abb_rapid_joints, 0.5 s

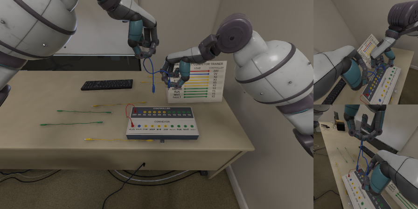R joints 86 44 -39 122 81 -80 33, 615 -50 348, -20 30 -93, 78 63 4, 0, tips 24 43 133, 27 69 135, 9 55 78. L joints 109 40 -51 118 81 -89 40, 635 32 455, -9 -12 -99, -82 58 0, 0, tips 24 -47 134, 29 -63 135, 9 -56 78. Torso joints 413. Base. Head 0 45. Camera 225 0 627, 71 0 -71, 0 -100 0
T_ROB_R: MoveAbsJ [86.2,43.8,-39.3,122.2,80.7,-80.0,32.9], vmax, fine, tool0;
T_ROB_R: g_MoveTo 0.0;
T_ROB_R: Set_thumb [23.9,43.4,133.0];
T_ROB_R: Set_index [27.3,68.7,135.3];
T_ROB_R: Set_middle [8.6,55.4,78.5];
T_ROB_L: MoveAbsJ [109.5,40.0,-51.0,117.9,80.5,-88.9,40.3], vmax, fine, tool0;
T_ROB_L: g_MoveTo 0.0;
T_ROB_L: Set_thumb [24.0,-46.9,133.7];
T_ROB_L: Set_index [28.5,-63.2,135.2];
T_ROB_L: Set_middle [8.7,-56.0,78.4];
Set_torso [412.9];
Set_base [0.0,0.0,0.0];
Set_head [-0.1,45.1];

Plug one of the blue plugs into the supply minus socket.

T_ROB_R: MoveAbsJ [98.2,39.6,-37.4,118.3,87.7,-88.0,36.1], vmax, fine, tool0;
T_ROB_R: Set_thumb [25.9,54.5,127.5];
T_ROB_R: Set_index [29.3,57.1,128.9];
T_ROB_R: Set_middle [8.7,55.5,78.4];
T_ROB_L: MoveAbsJ [101.9,42.3,-49.6,117.5,83.3,-80.9,40.6], vmax, fine, tool0;
T_ROB_L: g_MoveTo 0.4;
T_ROB_L: Set_thumb [24.6,-52.2,131.0];
T_ROB_L: Set_index [29.2,-58.8,132.7];
T_ROB_L: Set_middle [8.8,-56.0,78.3];
